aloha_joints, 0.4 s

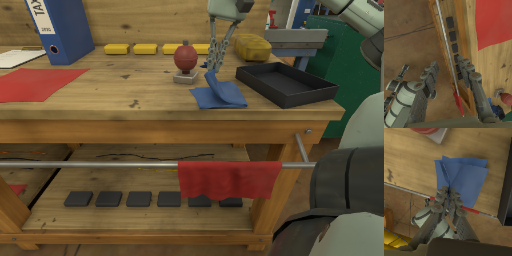R joints 141 82 -113 97 106 -109 62, 450 -460 953, 11 12 -99, -67 -72 -16, 3. L joints 134 26 -116 69 -50 80 -98, 651 103 1047, 24 -24 -94, 66 -67 35, 44. Torso joints 229. Camera 130 -62 1107, 58 -58 -58, -70 -71 0
[2.337, 0.451, -2.033, 1.204, -0.869, 1.398, -1.711, 0.38, 2.464, 1.422, -1.966, 1.700, 1.849, -1.894, 1.082, 0.03, 0.229]

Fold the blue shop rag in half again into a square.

[2.336, 0.451, -2.033, 1.204, -0.869, 1.398, -1.711, 0.38, 2.543, 1.594, -1.853, 1.632, 1.931, -1.904, 0.966, 0.04, 0.229]
